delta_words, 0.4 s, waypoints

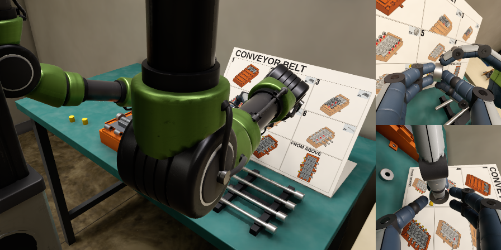R 133 387 733, -13 39 91, 29 -87 41, 33, tips 0 -25 145, 12 25 146, -12 25 146. L 112 385 745, 95 30 12, 24 -41 -88, 9, tips 0 12 144, 12 -13 146, -12 -14 146. Base. Camera 1379, 0 50 87, 100 0 0

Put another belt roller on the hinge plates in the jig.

R right 3 up 8 near 18 open 13t500493500i500505500m500506500 L left 49 down 5 away 35 tipnear 3 ccw 4 tipleft 24 close 9t500489495i500510496m500509497 B500500500
